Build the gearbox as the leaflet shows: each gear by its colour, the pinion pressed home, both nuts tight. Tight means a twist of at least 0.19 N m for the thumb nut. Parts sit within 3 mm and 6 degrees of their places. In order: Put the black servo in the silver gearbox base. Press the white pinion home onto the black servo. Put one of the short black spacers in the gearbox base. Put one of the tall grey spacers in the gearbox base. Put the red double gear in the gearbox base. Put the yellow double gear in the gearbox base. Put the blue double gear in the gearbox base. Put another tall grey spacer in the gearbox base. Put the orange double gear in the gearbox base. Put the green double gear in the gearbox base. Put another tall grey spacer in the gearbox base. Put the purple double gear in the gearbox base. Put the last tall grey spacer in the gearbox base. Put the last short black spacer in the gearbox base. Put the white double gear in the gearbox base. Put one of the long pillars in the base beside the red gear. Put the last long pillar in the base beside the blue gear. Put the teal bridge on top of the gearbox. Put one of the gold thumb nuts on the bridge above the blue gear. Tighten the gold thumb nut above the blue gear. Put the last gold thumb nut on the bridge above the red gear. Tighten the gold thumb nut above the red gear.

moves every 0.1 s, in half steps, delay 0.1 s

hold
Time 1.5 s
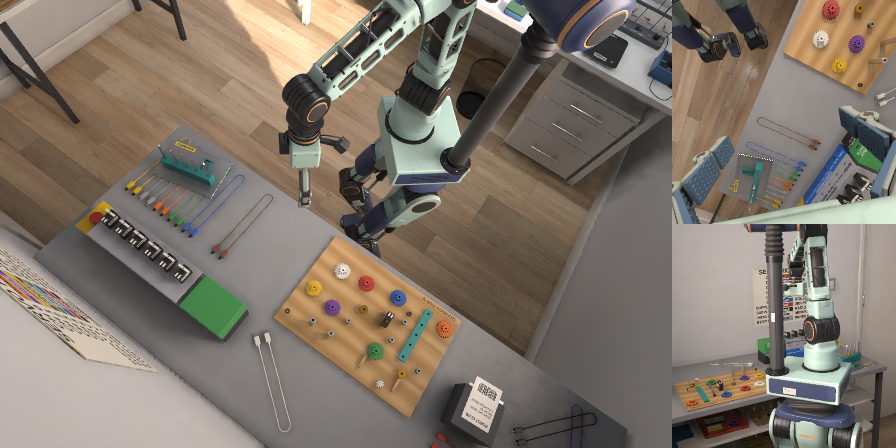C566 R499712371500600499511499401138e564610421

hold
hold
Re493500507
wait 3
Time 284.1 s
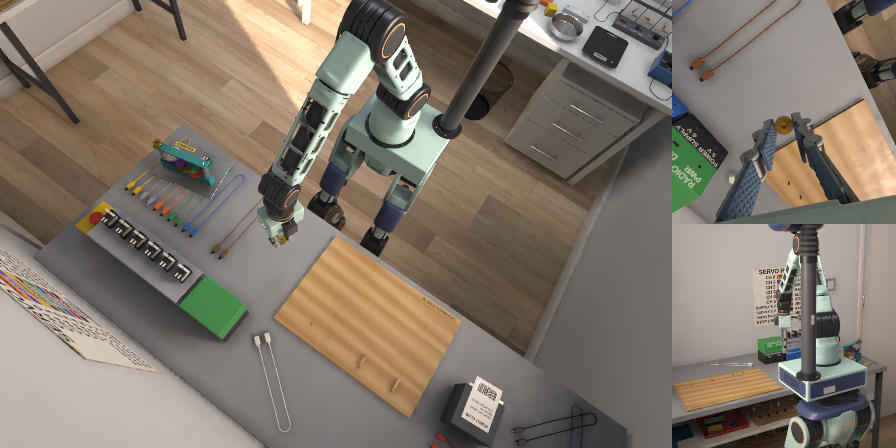C566 R485755351501600500578499562025e526623398

R413494585501464502500
R413496585501464502500
R412494586501464502500
R412492586500466500500
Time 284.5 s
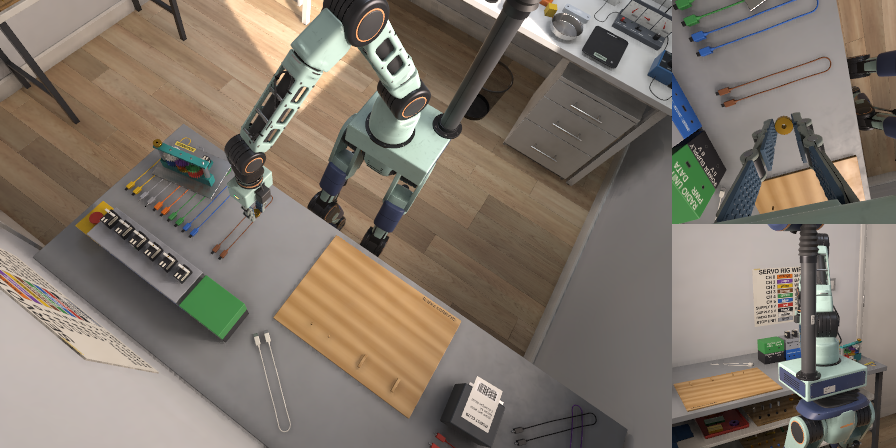C566 R466754370501600500559499581025e518623408

R413494585500464500500
R412496586501464502500
R415496584501466502500
R422496576501468502500
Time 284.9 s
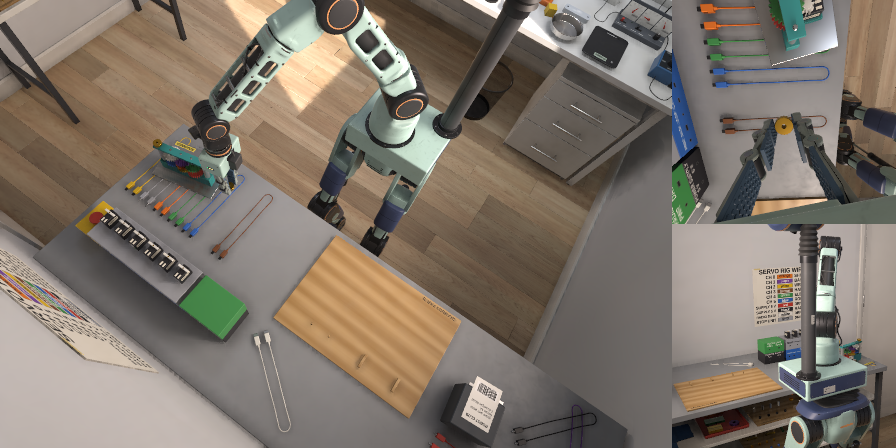C566 R447752390501600501535499594025e508627418

R430498568500472503500
R444500553498478501500
R456502542500482500500
R470504527501488502500
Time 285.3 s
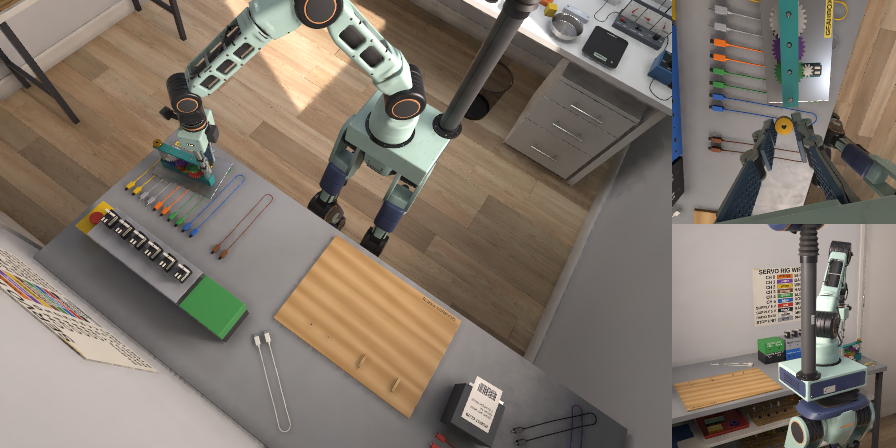C566 R432752405501600500514500599025e500633427

R483504515501494502500
R495502506
hold
hold
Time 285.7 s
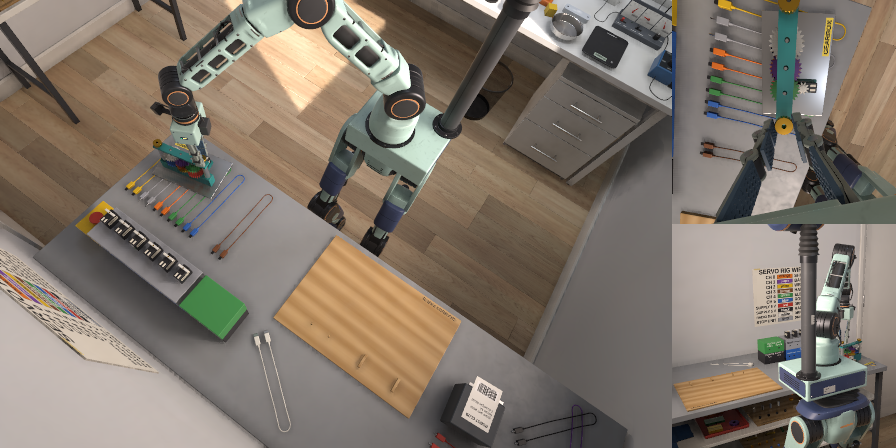C566 R427752409500600501508499600025e498635429

R500500500
R500500500500498500500
R499504498
R499508498
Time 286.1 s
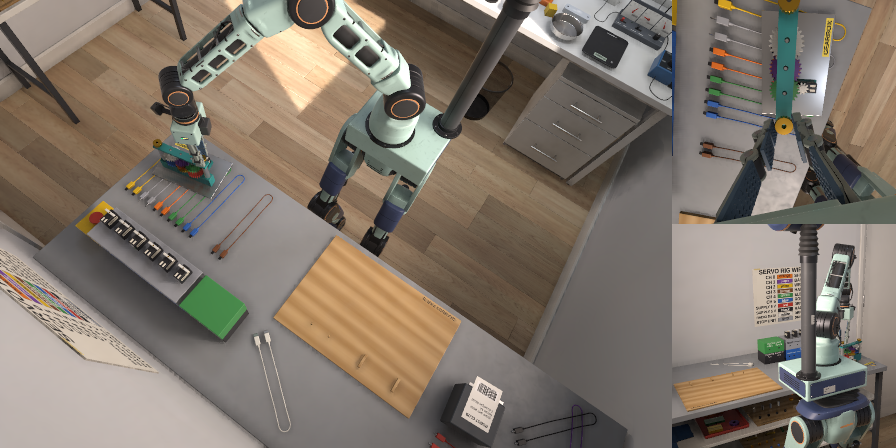C566 R427753409500600501507499600025e498635429

R499508498
R499508498
R499510498
R500510500
